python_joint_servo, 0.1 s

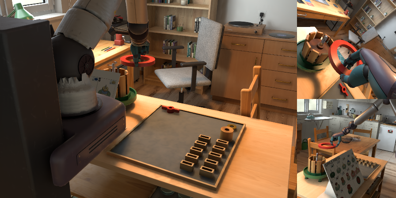R joints 5 47 21 91 -18 1 -4, 668 152 262, 13 4 -99, 89 43 13, 17, tips 16 30 124, 23 62 126, 6 62 125, -10 43 56, -22 42 51. Torso joints 841. Base. Camera -424 -427 651, 82 39 -41, 43 -90 1
arm.servo_j([0.092, 0.816, 0.364, 1.588, -0.317, 0.025, -0.078])
arm.gripper.move(0.017)
arm.move_thumb(0.016, 0.030, 0.124)
arm.move_index(0.023, 0.062, 0.126)
arm.move_middle(0.006, 0.062, 0.125)
arm.move_ring(-0.010, 0.043, 0.056)
arm.move_little(-0.022, 0.042, 0.051)
torso.move(0.841)
base.move(0.000, 0.000, 0.000)

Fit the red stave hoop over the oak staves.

arm.servo_j([-0.039, 0.865, 0.338, 1.509, -0.313, 0.019, -0.073])
arm.gripper.move(0.003)
arm.move_thumb(0.018, 0.052, 0.117)
arm.move_index(0.022, 0.049, 0.121)
arm.move_middle(0.005, 0.051, 0.119)
arm.move_ring(-0.011, 0.044, 0.055)
